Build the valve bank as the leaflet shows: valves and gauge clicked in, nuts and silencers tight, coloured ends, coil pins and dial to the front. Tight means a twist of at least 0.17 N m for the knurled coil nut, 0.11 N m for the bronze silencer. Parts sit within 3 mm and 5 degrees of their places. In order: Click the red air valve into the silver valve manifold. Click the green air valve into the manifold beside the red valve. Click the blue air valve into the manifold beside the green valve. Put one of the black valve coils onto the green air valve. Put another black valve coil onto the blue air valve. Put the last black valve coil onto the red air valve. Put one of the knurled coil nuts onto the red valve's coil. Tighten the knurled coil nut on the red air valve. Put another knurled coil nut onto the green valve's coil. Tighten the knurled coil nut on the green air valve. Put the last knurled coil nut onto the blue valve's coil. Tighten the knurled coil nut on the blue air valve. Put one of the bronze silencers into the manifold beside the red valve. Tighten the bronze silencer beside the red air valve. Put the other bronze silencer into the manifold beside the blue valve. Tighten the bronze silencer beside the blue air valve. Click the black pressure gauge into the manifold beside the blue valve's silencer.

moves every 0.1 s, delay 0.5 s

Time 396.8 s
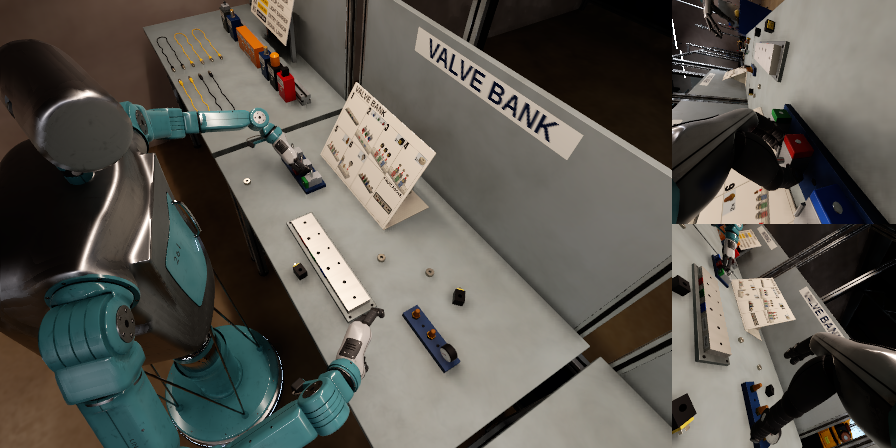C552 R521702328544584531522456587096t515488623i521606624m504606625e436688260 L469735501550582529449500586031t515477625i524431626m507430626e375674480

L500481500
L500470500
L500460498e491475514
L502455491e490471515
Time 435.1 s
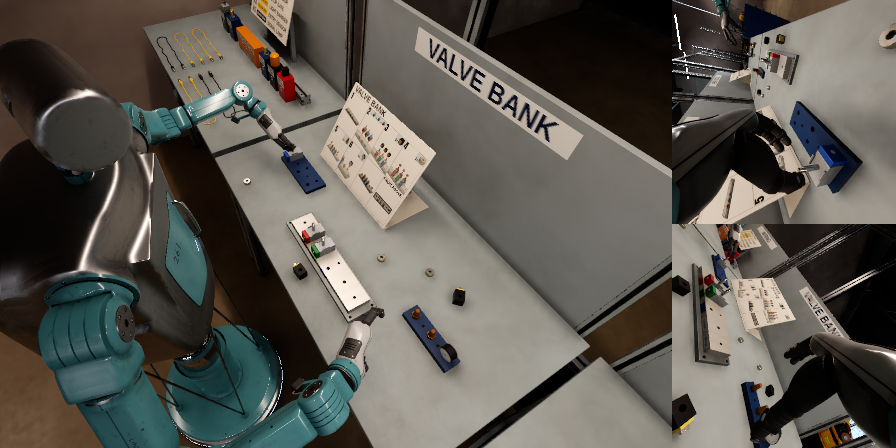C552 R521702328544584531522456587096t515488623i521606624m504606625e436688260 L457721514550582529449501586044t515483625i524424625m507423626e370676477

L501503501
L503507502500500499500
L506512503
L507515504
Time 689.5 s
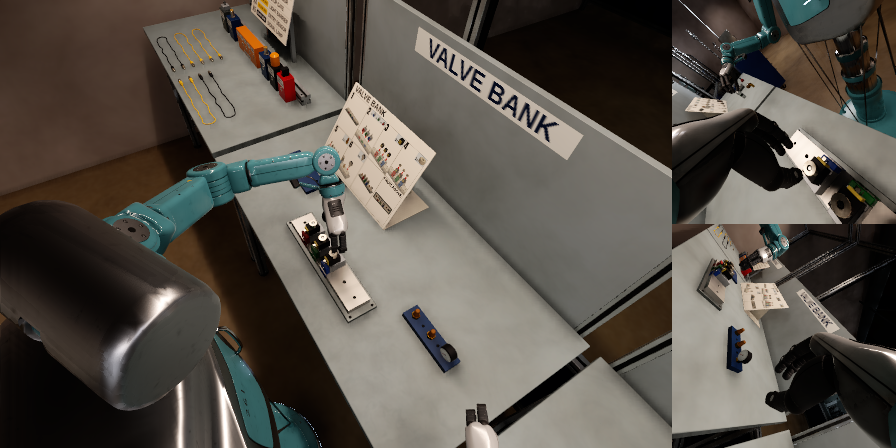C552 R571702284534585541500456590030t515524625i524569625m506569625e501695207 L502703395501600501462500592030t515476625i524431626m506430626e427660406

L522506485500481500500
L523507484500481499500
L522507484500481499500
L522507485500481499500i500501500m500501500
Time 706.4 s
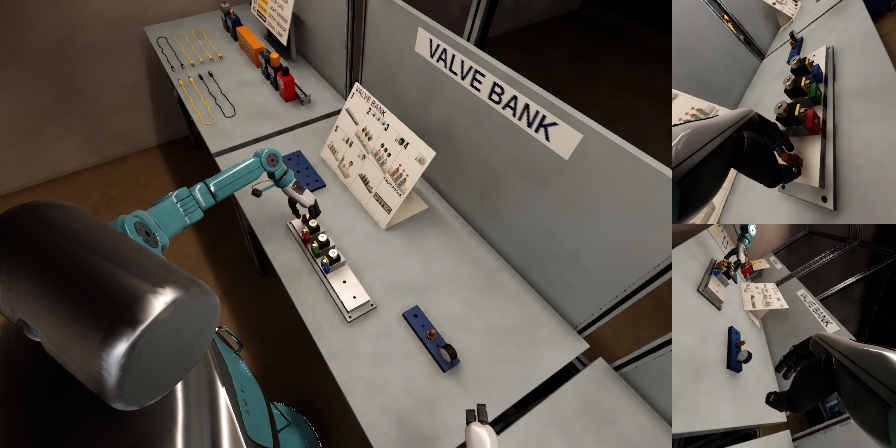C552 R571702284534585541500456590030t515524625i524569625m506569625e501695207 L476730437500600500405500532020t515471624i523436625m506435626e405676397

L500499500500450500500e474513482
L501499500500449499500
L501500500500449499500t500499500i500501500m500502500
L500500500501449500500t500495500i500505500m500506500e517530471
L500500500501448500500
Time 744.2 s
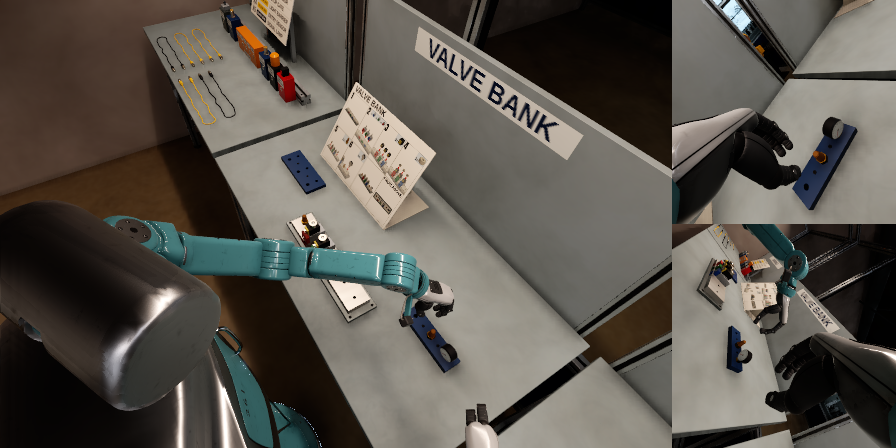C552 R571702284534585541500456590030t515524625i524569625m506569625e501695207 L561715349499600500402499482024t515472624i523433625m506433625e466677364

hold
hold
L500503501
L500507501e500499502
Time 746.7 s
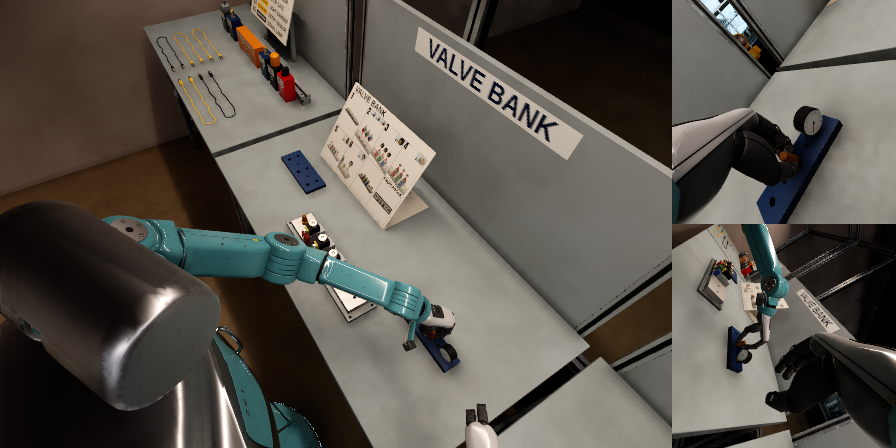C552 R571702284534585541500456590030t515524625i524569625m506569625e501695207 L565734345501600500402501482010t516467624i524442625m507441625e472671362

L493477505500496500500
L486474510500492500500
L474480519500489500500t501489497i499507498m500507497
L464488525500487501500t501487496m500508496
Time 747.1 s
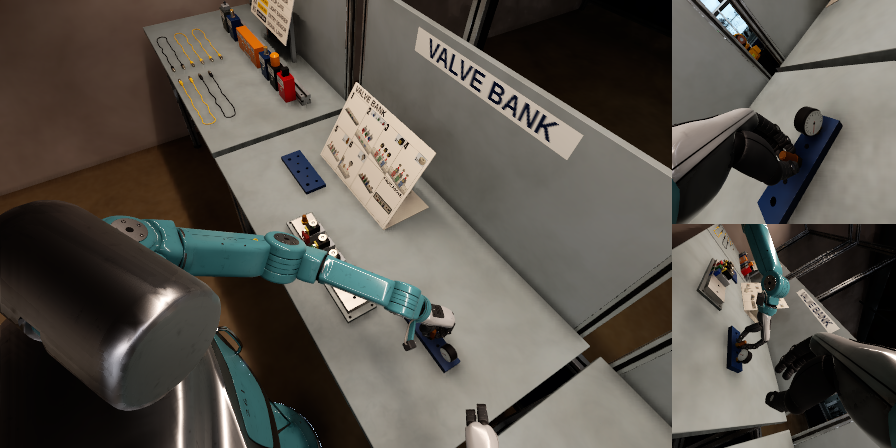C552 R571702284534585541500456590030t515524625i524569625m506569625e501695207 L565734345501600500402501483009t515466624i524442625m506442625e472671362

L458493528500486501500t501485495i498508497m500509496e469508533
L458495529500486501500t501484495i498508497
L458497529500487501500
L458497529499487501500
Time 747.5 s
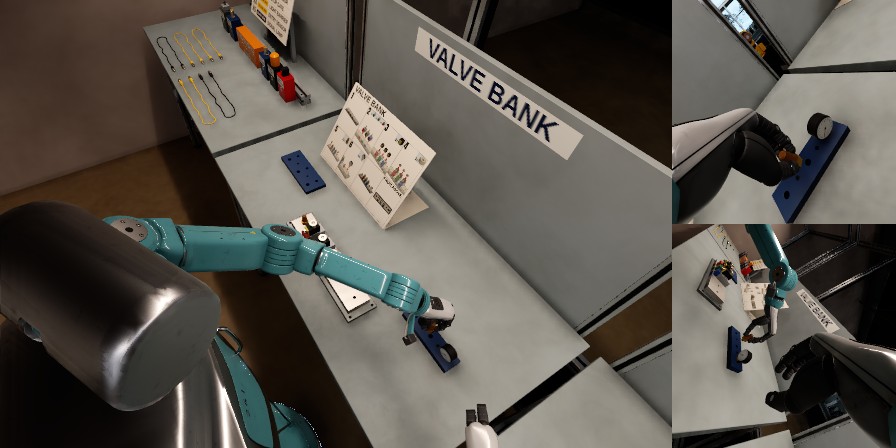C552 R571702284534585541500456590030t515524625i524569625m506569625e501695207 L560723348501600500403501475009t516466624i524442625m506442625e467672371

L458498529500486501500
L458498529500486501500
L458499529500486501500e466499520
L458501529500486501500e465497518
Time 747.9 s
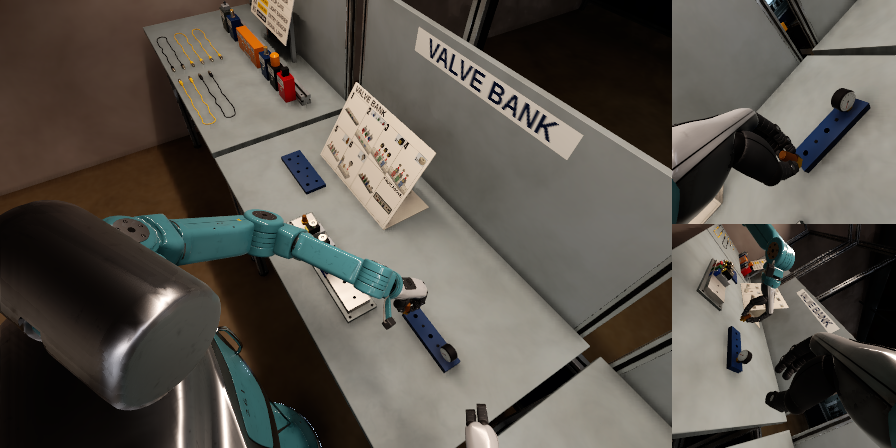C552 R571702284534585541500456590030t515524625i524569625m506569625e501696207 L543720360501600500410501456008t515466624i524442625m506442625e453675384

L460506527500487501500e466498514
L465510524500488501500e469499510
L478516515500491501500t501487496i499507498e481502503
L492520505500495500500t501490497i499506498m500507496e493506497
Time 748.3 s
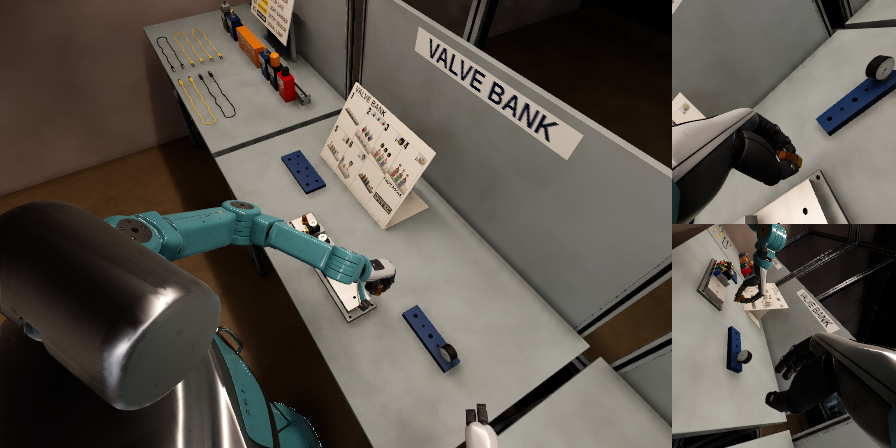C552 R571702284534585541500456590030t515524625i524569625m506569625e501695207 L527719370501600500419501441008t515465624i524442625m506442625e441677390

L500517500
L501509500
L500503500
hold
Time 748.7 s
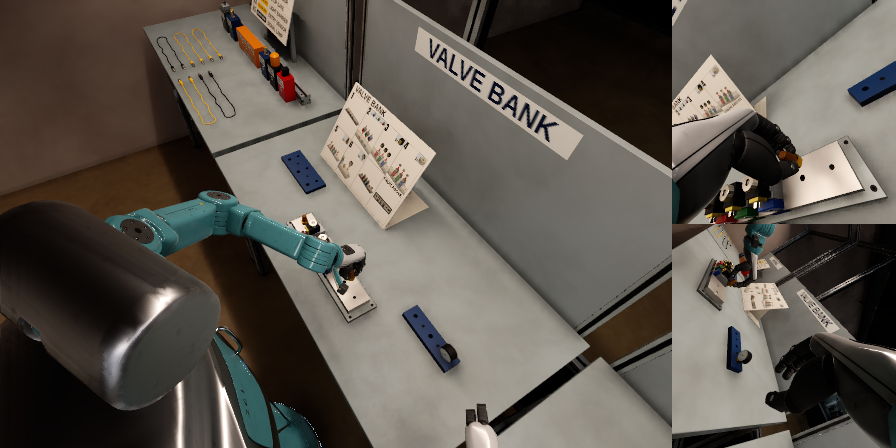C552 R571702284534585541500456590030t515524625i524569625m506569625e501695207 L509722383501600500434500425008t515465624i524442625m506442625e425676397

hold
L500500500500499500500
hold
hold
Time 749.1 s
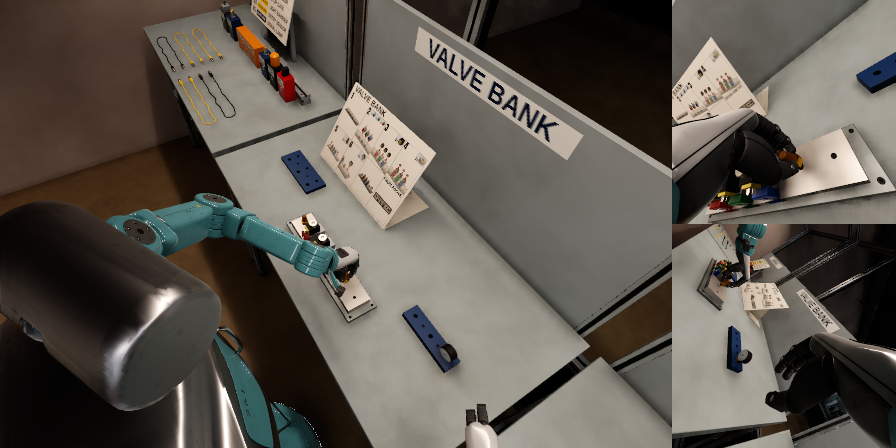C552 R571702284534585541500456590030t515524625i524569625m506569625e501696207 L508727383501600500436500423009t515466624i524442625m506442625e425678395

hold
L501500500e497509492
Le494519484
Le493524479
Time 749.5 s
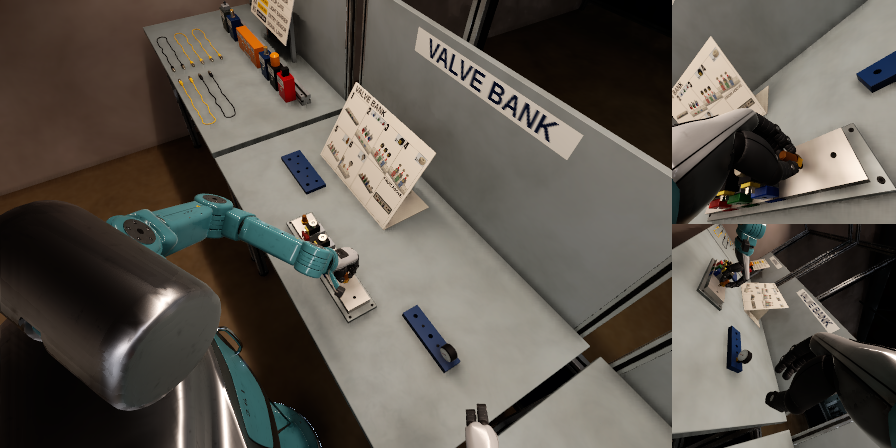C552 R571702284534585541500456590030t515524625i524569625m506569625e501695207 L508728383501600500436500423009t515466624i524442625m506442625e425678395

Le493524476
Le494523474
Le495522472
Le497521470
Le498514479
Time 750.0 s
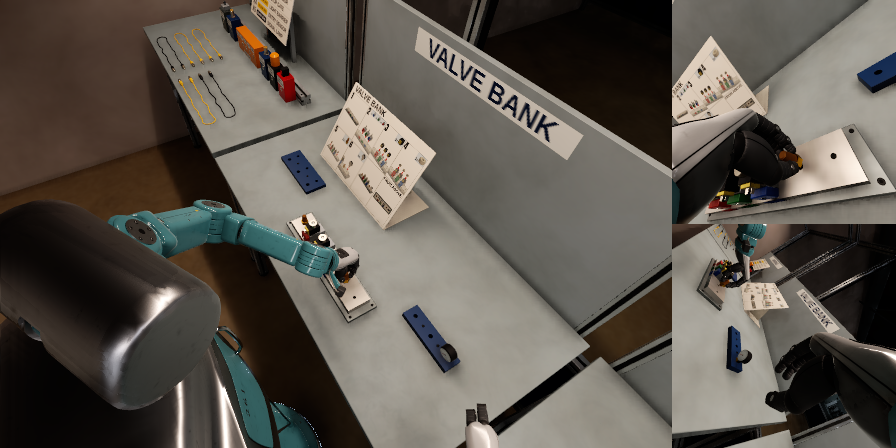C552 R571702284534585541500456590030t515524625i524569625m506569625e501696207 L508728383501600500436500423009t515466624i524442625m506442625e423684390

hold
hold
L500500500t502490497
hold
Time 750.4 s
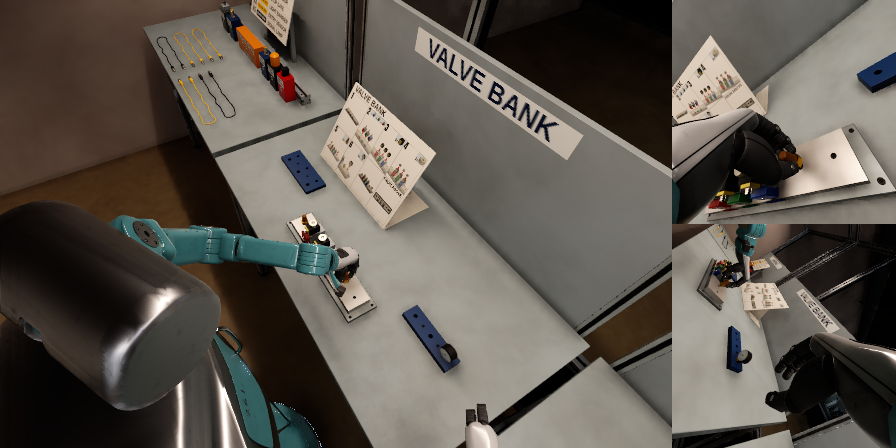C552 R571702284534585541500456590030t515524625i524569625m506569625e501695207 L508728383501600499436500423009t515466624i524442625m506442625e421694378

hold
L499501501
L497503501500500501500
L498504501
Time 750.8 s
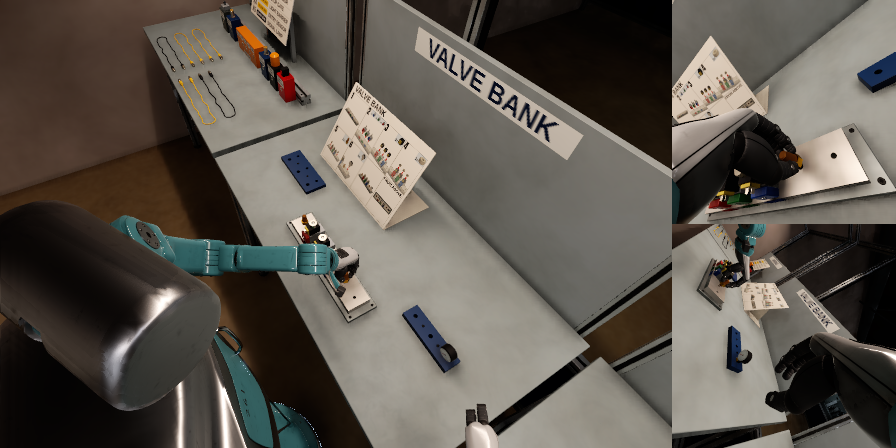C552 R571702284534585541500456590030t515524625i524569625m506569625e501695207 L508728383501600500436500423009t515466624i524442625m506442625e421695376

L499503500
L500503500
L500504500
L500504500
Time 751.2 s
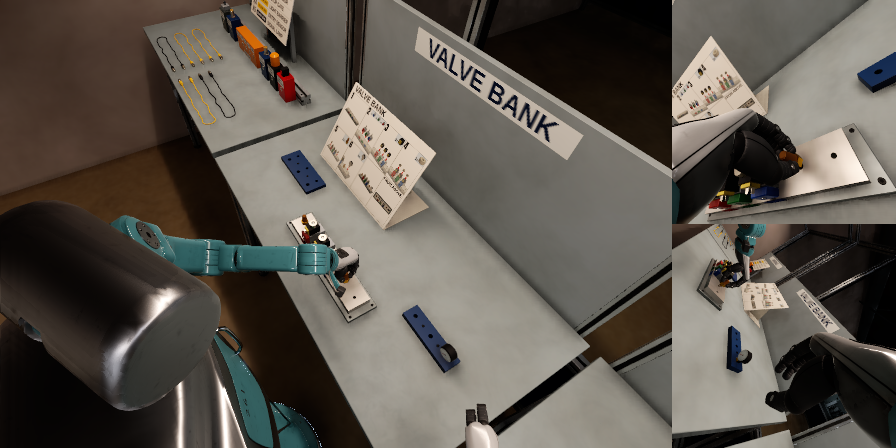C552 R571702284534585541500456590030t515524625i524569625m506569625e501695207 L508728383501600500436500423009t516466624i524442625m506442625e421695376

L500503500
hold
Lt502487496i498507498m500507497
Lt502485495i498508497m500508496
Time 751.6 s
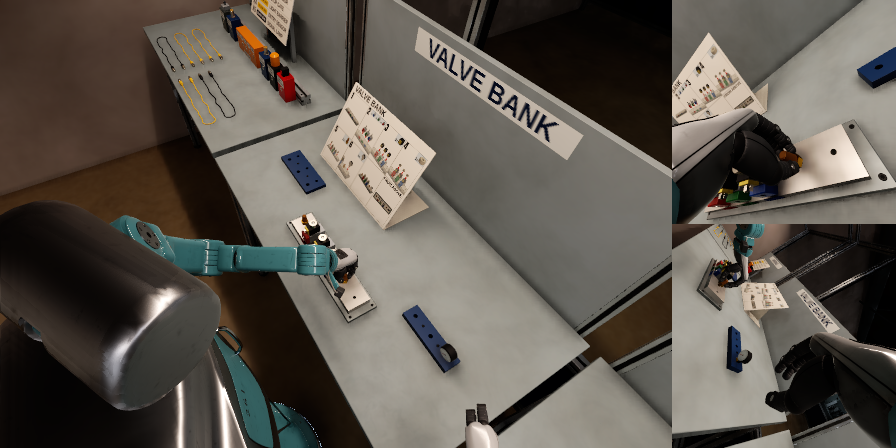C552 R571702284534585541500456590030t515524625i524569625m506569625e501695207 L507730384500600500436500423009t516466624i524442625m506442625e420695376

Lt502483494m500509496
L500501500500504500500
L500502500500523500500
L501502500500543500500m499509496
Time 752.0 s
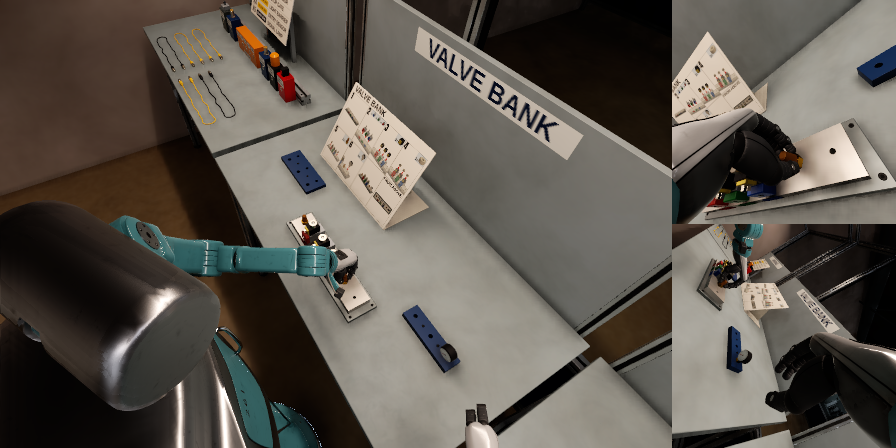C552 R571702284534585541500456590030t515524625i524569625m506569625e501695207 L507730384500600500436500423009t516466624i524442625m506443625e420695376

L500502499500554500500
L500502499499556500500
L499502499499554501500
L499501500499551500500
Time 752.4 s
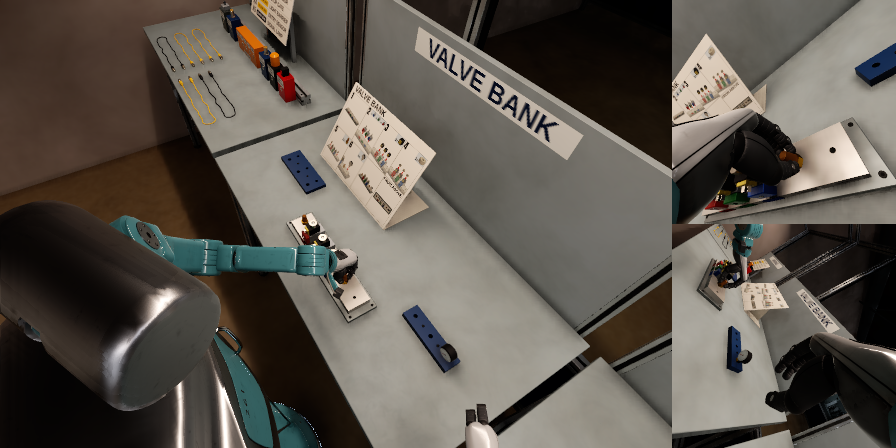C552 R571702284534585541500456590030t515524625i524569625m506569625e501695207 L507730384500600500426500432008t516466624i524443625m507443625e418694379

L499502500499549500500
L499501501499548500500
L499501501500550501500
L499501501500553501500t500484495i498509497
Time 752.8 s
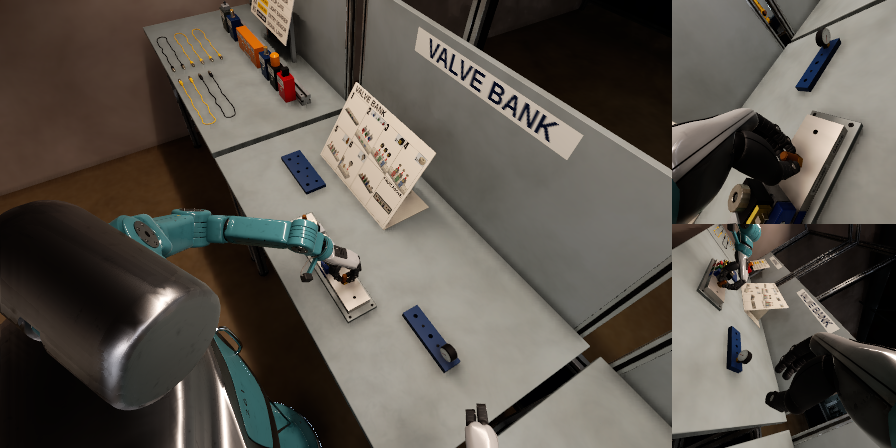C552 R571702284534585541500456590030t515524625i524569625m506569625e501695207 L508730383499600501400499505009t517466624i524442625m506443625e412681394

L498501501500555500500
L498501501500556500500
L499500500500544501500t499492497i499505498m500505498
L499497499500521501500t501500500i500500499m500501500
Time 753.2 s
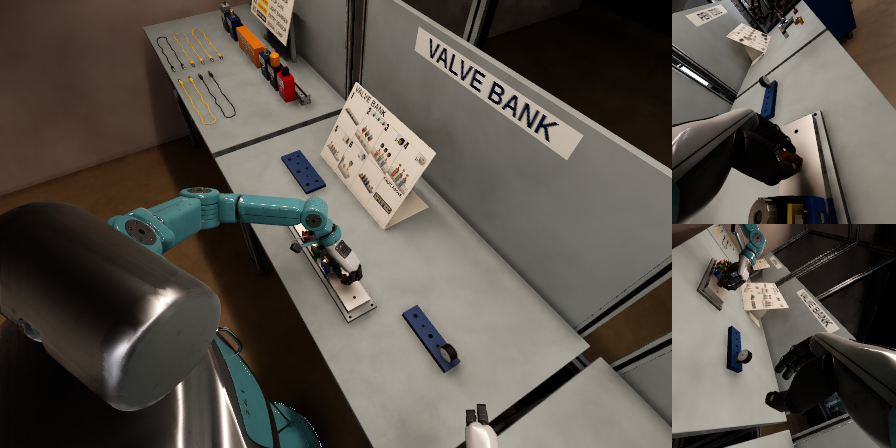C552 R571702284534585541500456590030t515524625i524569625m506569625e501696207 L508730383500600501428500569009t517466624i524442625m506443625e422674399

L499496499501493501500t501501500i500499500m500499500
L500497500501467501500t501501500i500498500m500498500
L500498500501451500500t501502499i500497500m500497499e452507514
L500499500500445499500t500503500i500497500m500497500
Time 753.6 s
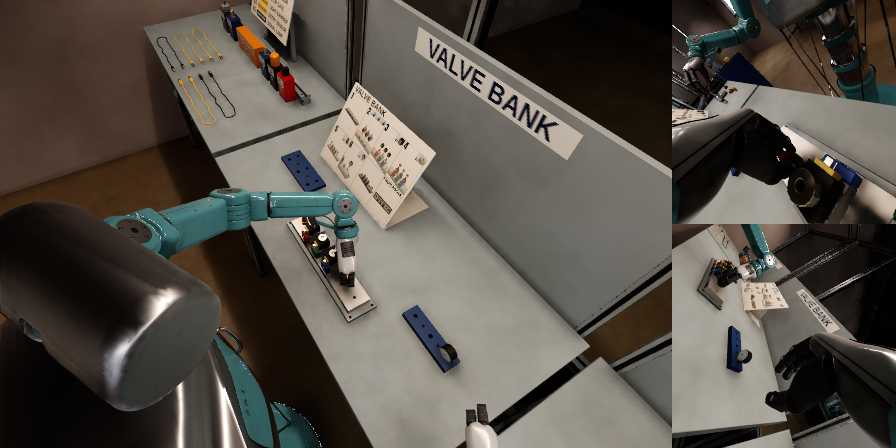C552 R571702284534585541500456590030t515524625i524569625m506569625e501695207 L508730383501600499494501600009t517466624i524442625m506442625e442671395

L500499500499444499500t500503500i500497500m500496500
L501499498499444499500i500497500e459515496
L501499497500445499500t498496500i500504500m501504500e467531478
L501499499500444498500i500504500m501504500e476537469
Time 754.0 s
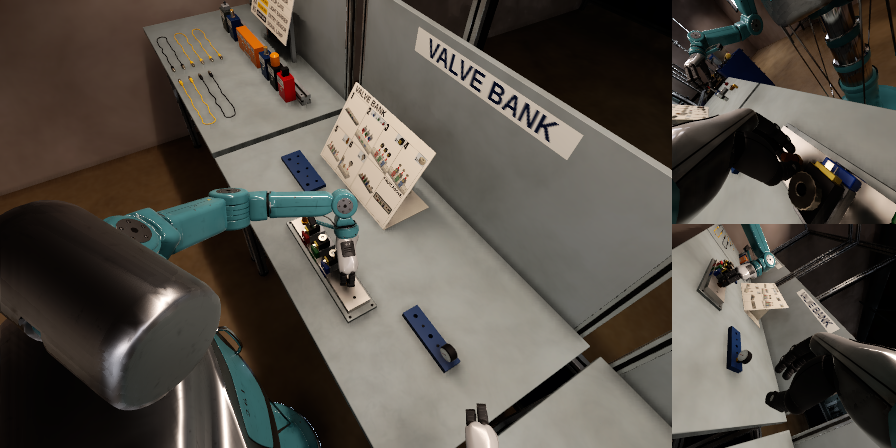C552 R571702284534585541500456590030t515524625i524569625m506569625e501695207 L507730383499600501459498591013t517468624i524440625m506440625e432672398

L501499501500444498500m500505500
L501499501500444499500t499496500i500504500m499500500
L501499500501444499500t500501500i500504500
L501499500501443499500i500504500
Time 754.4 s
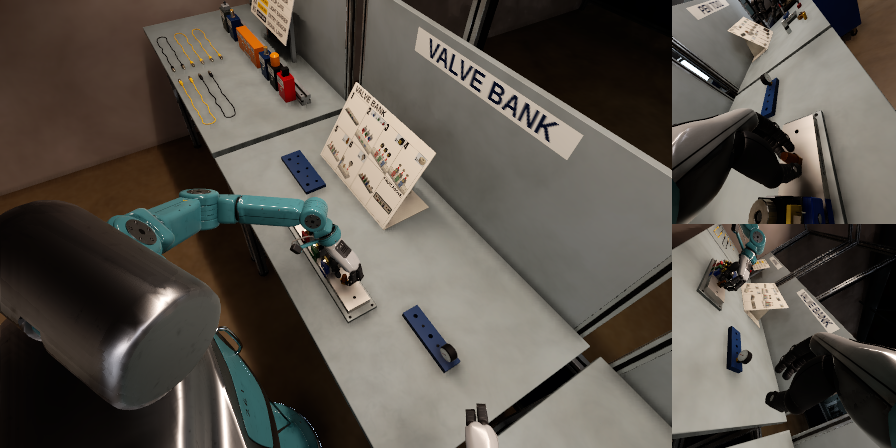C552 R571702284534585541500456590030t515524625i524569625m506569625e501695207 L507730383498600500406498534018t517470624i524437625m506437625e415679395

L501499499501468499500t502493498i499501499m500504499
L500499500501511500500t502485495i498503498m500507497
L499500501501543500500t502483495i498505498m500508497
L500499501500554500500t500487496i499505498m500506497
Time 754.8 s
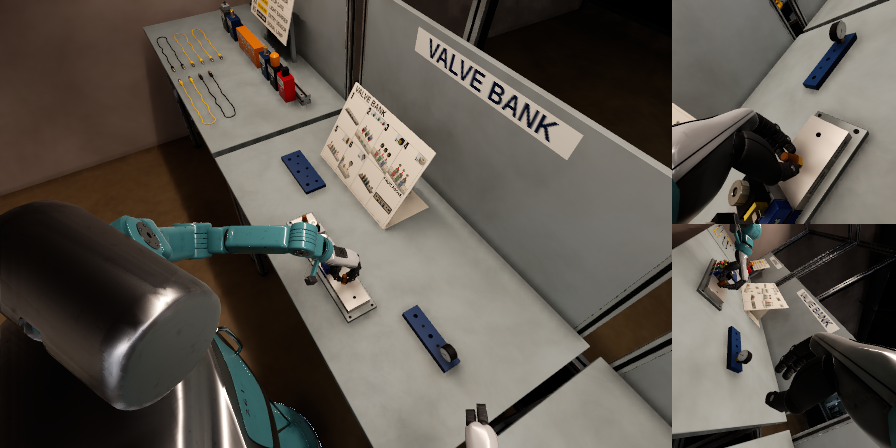C552 R571702284534585541500456590030t515524625i524569625m506569625e501696207 L508730383499600499407499464011t514467625i524442625m506440626e413689385

L501499501499555500500t499487496i499506498m500507497
L501499501499554500500t498485495i499507497m500508496
L500499501499553499500t498484494
L501499501499553499500e524483513
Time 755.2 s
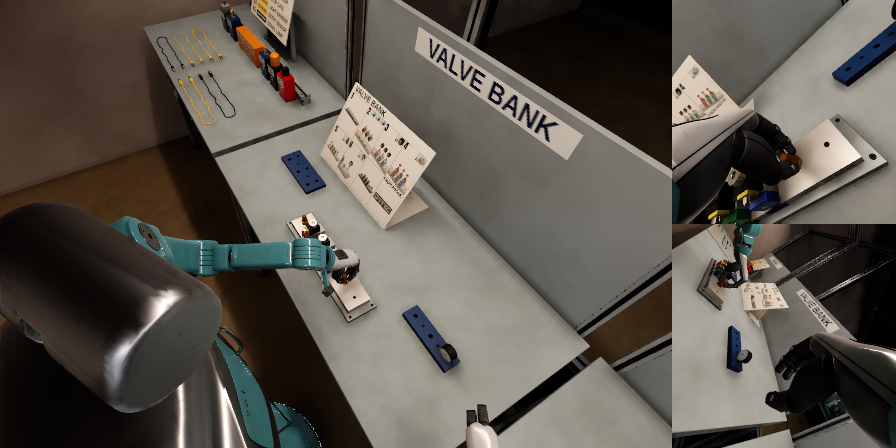C552 R571702284534585541500456590030t515524625i524569625m506569625e501696207 L508730383499600500415500447008t517465624i523443625m506442625e417696376

L501499501499553500500
L502499500500554500500
L502499500500555499500
L502499500499556499500
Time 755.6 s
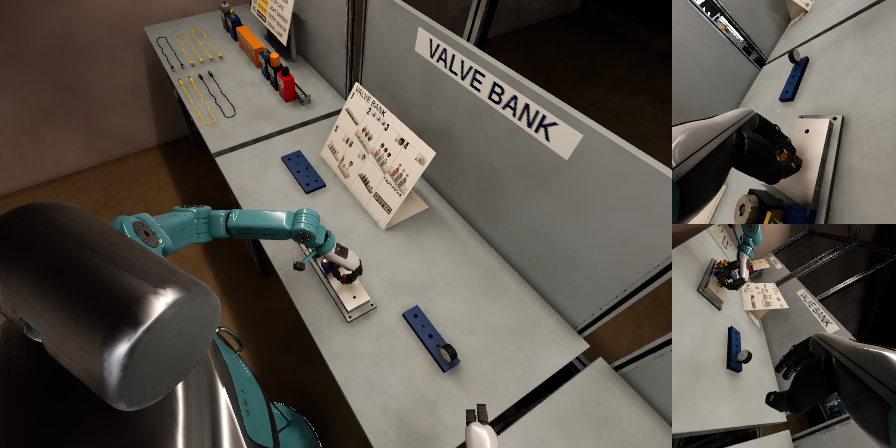C552 R571702284534585541500456590030t515524625i524569625m506569625e501696207 L507730383499600501403499524007t517465624i524444624m506442625e413683392

L502499499499548500500t499491497i499504499m500506498
L502498499500526500500t500499500i500501500m500501500
Lt500501500i500499500m500499500e509494500
L501499499t500501500i500499500m500498500
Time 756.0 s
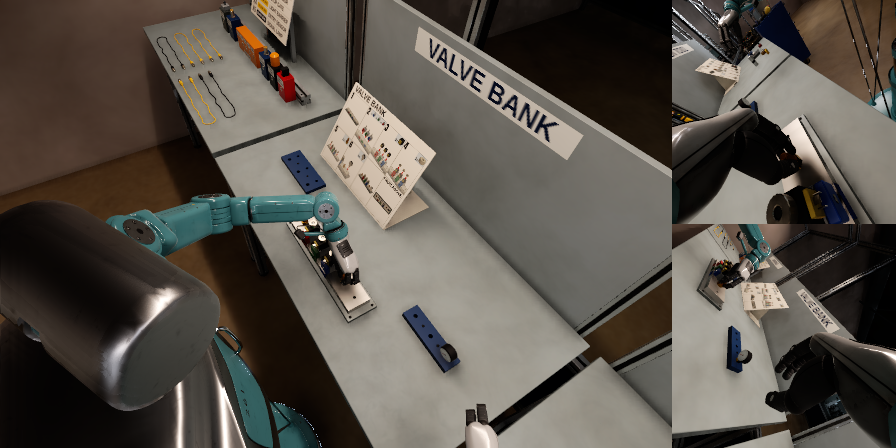C552 R571702284534585541500456590030t515524625i524569625m506569625e501695207 L507730383499600501448499585007t517464624i524444624m506441625e426677396

Lt499501500i500498500m500497500
Lt499502500i500497500m500497500
Lt499503500i500496500m500497500
hold
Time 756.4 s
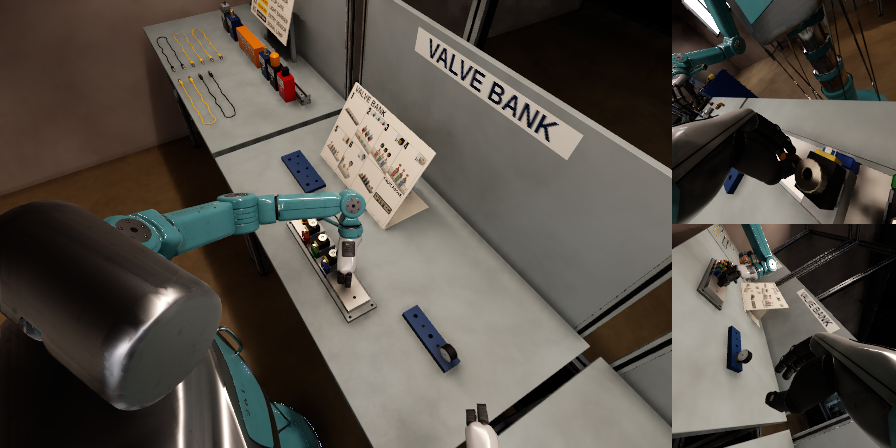C552 R571702284534585541500456590030t515524625i524569625m506569625e501695207 L507730383500600500499500600008t517466624i524443625m506441625e443672393

L500500500500499500500i500499500
L500500500500482500500i500498500m500499500
L500501500500460500500t499501500m500499500
L499500501500448500500i500498500m500499500
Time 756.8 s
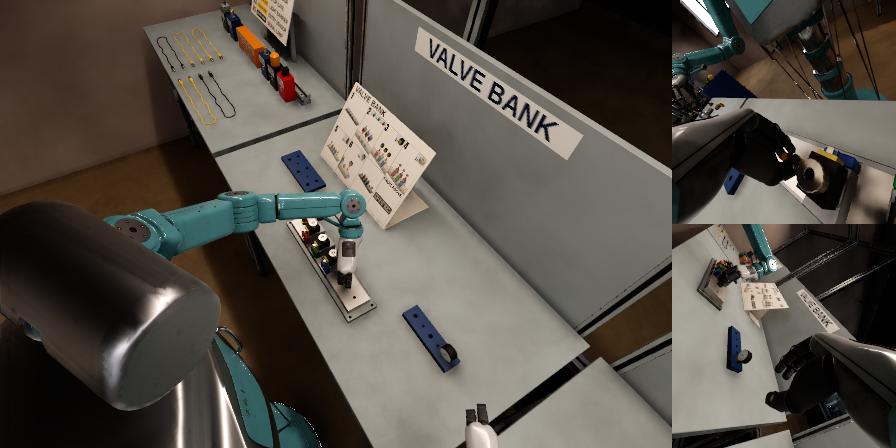C552 R571702284534585541500456590030t515524625i524569625m506569625e501695207 L508729383500600500499500600015t517468624i524440625m506438625e443671393

L499499501500445500500i500498500
L500500500499445500500t499501500
L500500498499447499500t499499500m500501500e462511497
L500500499500448499500t499495500i500503500m500505500e470519487
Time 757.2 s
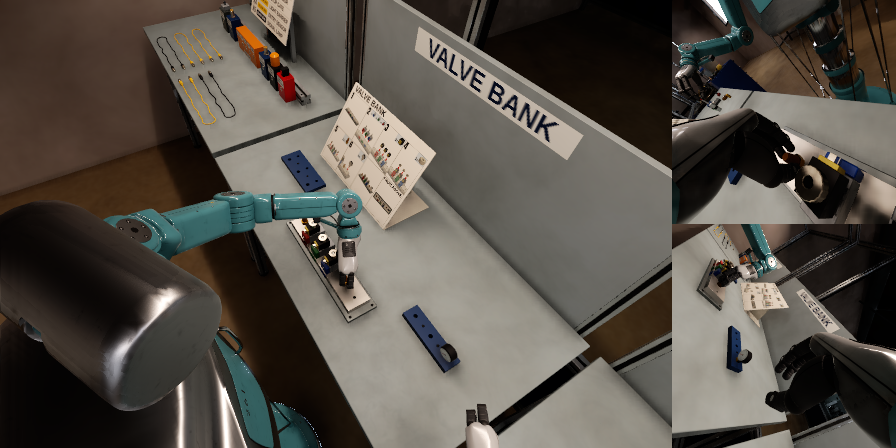C552 R571702284534585541500456590030t515524625i524569625m506569625e501695207 L508729383500600501480499598018t517470624i524438625m506436625e441672394

L500499499500447499500
L501499499500447499500m500505500
L501500500501446499500t500496500i500504500m500505500
L501500500501445499500t501501500m500505500
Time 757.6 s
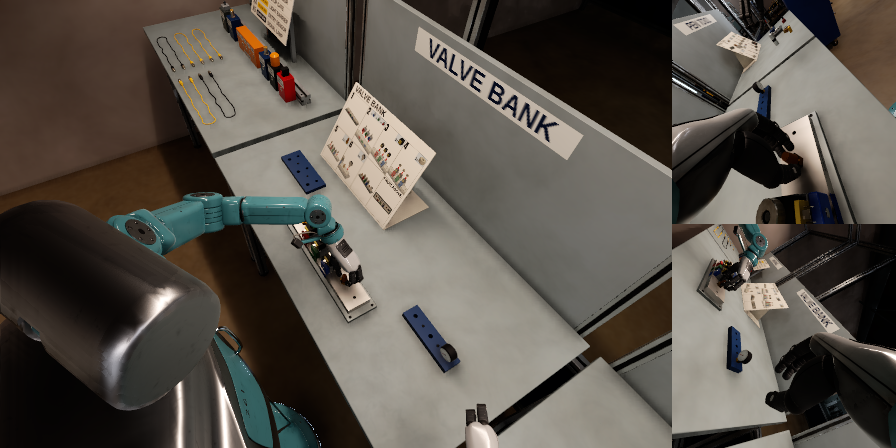C552 R571702284534585541500456590030t515524625i524569625m506569625e501695207 L508730383498600500411498546020t515471624i524435625m506436625e417678396

L500500500501444500500i500504501m500501500
L500500499501472500500i500504501m500499500
L500500499501516500500i499505500m500499499
L500501500501546501500i499507500
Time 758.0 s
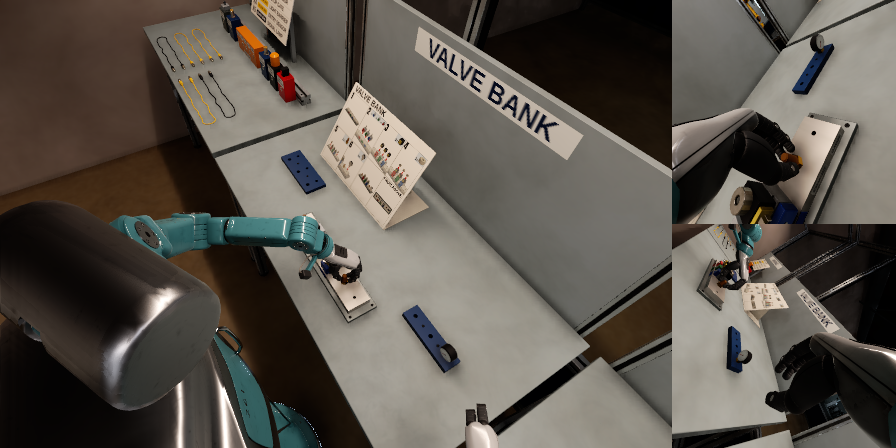C552 R571702284534585541500456590030t515524625i524569625m506569625e501696207 L508729383499600499402499481013t514467624i524438625m506441625e412685389

L500500500500555501500t500495499i499503499m500503499
L499500500499555500500t500488497i499506497m500506498
L499500501499554500500t501482494i498509495m499509496
L499500501499553500500t501482494m499509496
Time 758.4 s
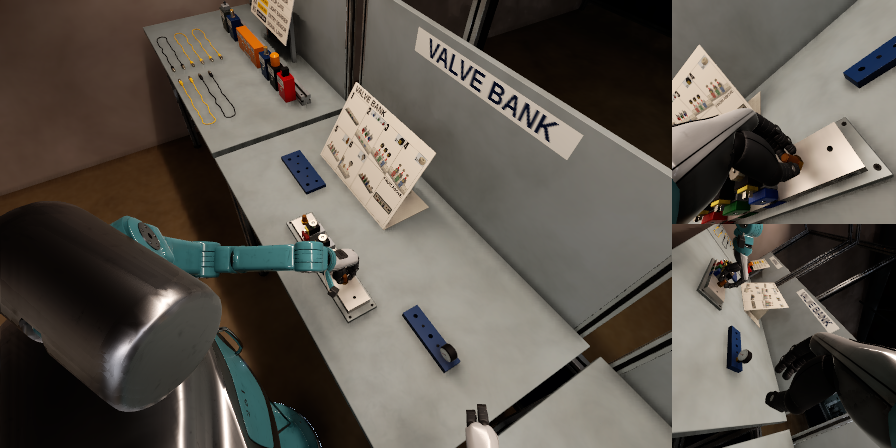C552 R571702284534585541500456590030t515524625i524569625m506569625e501696207 L508729383500600500424500434011t515468624i524443626m506441626e418696375

L500500502499553500500t501482494i498508497m499510496
L501500502499553500500
L501500501500554500500t500483494
L501500501500556499500
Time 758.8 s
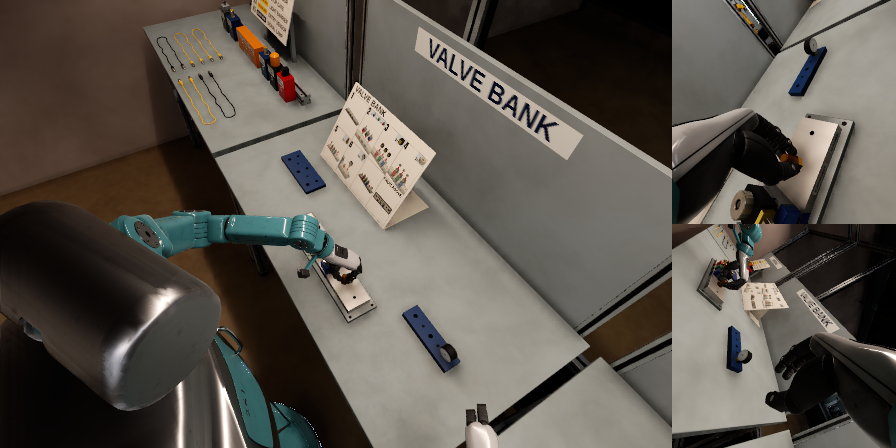C552 R571702284534585541500456590030t515524625i524569625m506569625e501696207 L508730383499600501401499516007t516466624i524446625m507442625e413681394

L501500501499557500500
L501499501500546500500t499491497i499505498m500506497
L501499500500524500500t500499500i500501500m500501500
L501500500500497500500t500501500i500499500m500499500
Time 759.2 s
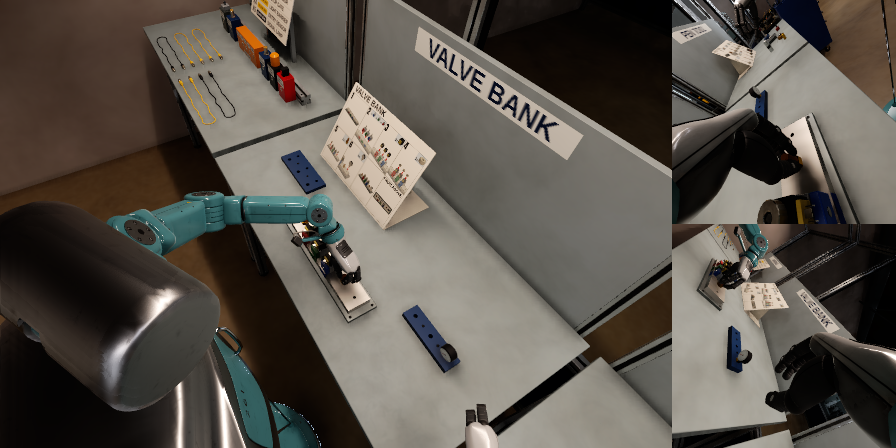C552 R571702284534585541500456590030t515524625i524569625m506569625e501696207 L507730383499600501441499580006t517465624i524446625m506443625e426675397

L501500500501470500500t500502500i500498500m500498500
L501500500501453500500t500502500i499498500m500497500
L501500500500446500500t500503500i499498500m500497500
L500500500499445500500t499505500i500492500m500494500
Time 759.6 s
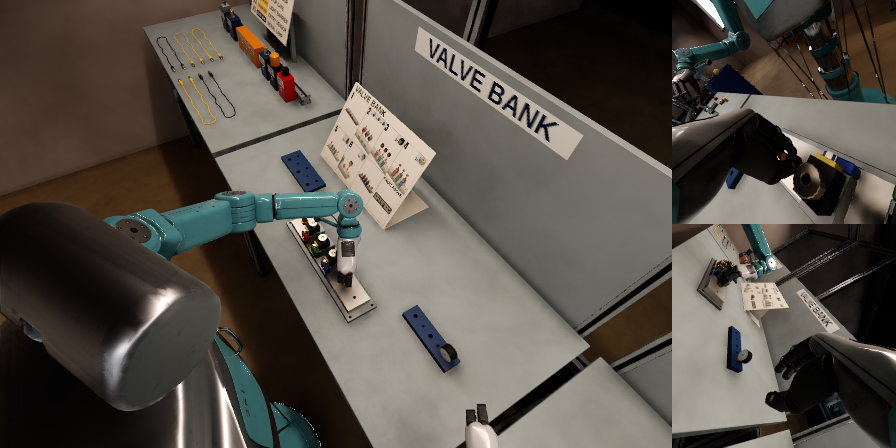C552 R571702284534585541500456590030t515524625i524569625m506569625e501696207 L507730383500600500498500600007t517466624i525445625m506442626e443671394

L500500500499446499500t498503500i500491499m500496500e458510499
L500500500500448499500t498494500i500501500m500506500e467518488
L500500499500448499500t498494500i499501500m500506500
L500500499500447500500t499494500i499500500m500506499e487527474
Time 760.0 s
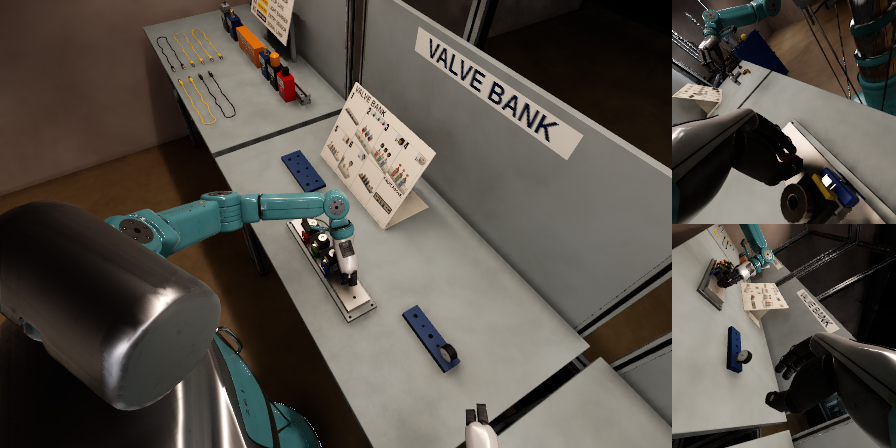C552 R571702284534585541500456590030t515524625i524569625m506569625e501696207 L508730383499600501443499582013t517468624i524442626m506439626e427675397

L500501500500446500500t500499500m500506500
L500501500500445500500t501497499i500503500m500502499
L500501500501444500500t502490497i500507499m500504498
L500501499501457500500t503482494i499511498m500506496
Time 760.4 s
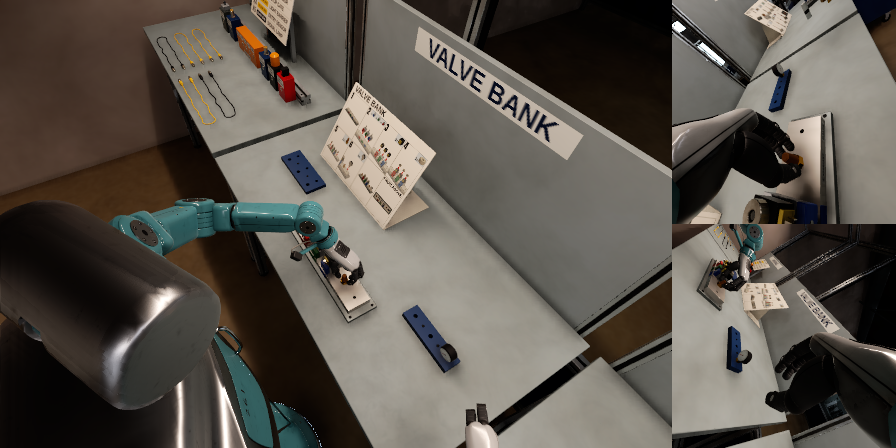C552 R571702284534585541500456590030t515524625i524569625m506569625e501695207 L508729383499600500404499527015t516469625i524437626m506439626e415680395

L501501499501498501500t503480493i499509497m500507496
L501501499500536501500t504481493m499507496
L501501499500553501500
L501501498500556501500
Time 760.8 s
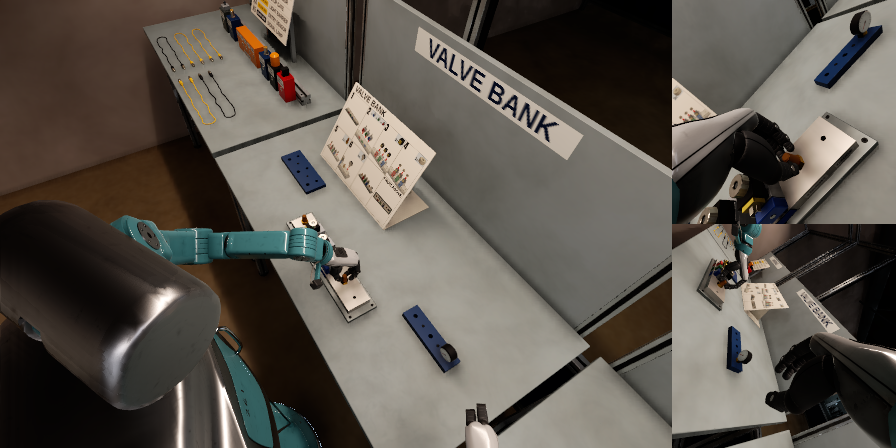C552 R571702284534585541500456590030t515524625i524569625m506569625e501696207 L508729383500600499413500451011t514467625i524438626m506443626e413692382

L501500498500555501500t504482494m500506498
L501500499499553500500
L501500499499552500500
L500501498499552500500
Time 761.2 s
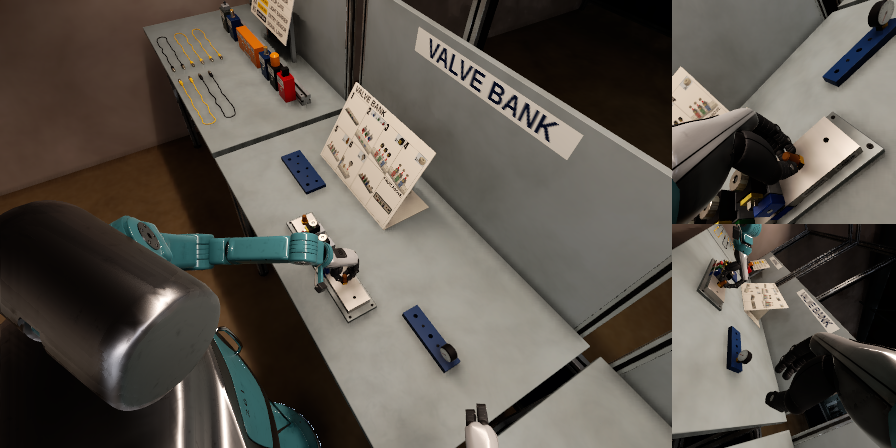C552 R571702284534585541500456590030t515524625i524569625m506569625e501695207 L507729383500600500409500459006t514465624i524442625m506444624e414694379

L500501498499554501500i498508497
L500501498499555501500
L499501498500556501500
L499500498500552500500t501487496i498507498m500504499
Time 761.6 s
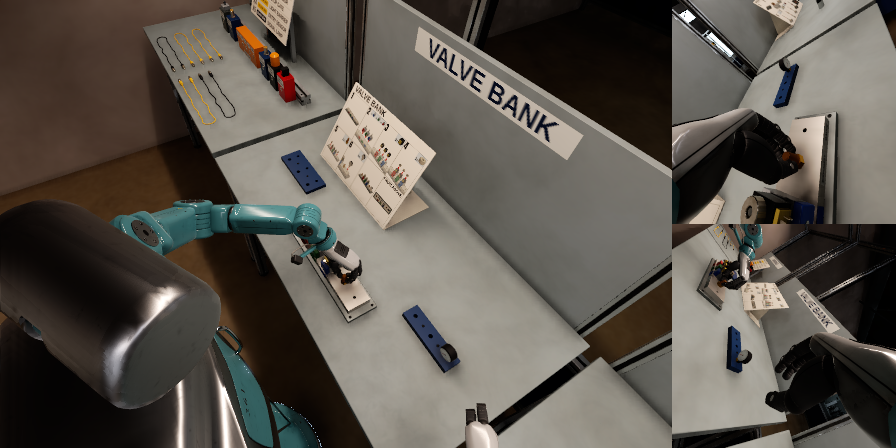C552 R571702284534585541500456590030t515524625i524569625m506569625e501695207 L508729384500600501407499537006t515464624i524442625m506445624e414680394

L499500498500533501500t500495498i500502499m500501499
Lt500501500i500499500m500499500
Lt500501500m500498500
Lt500501500i500498500m500497500
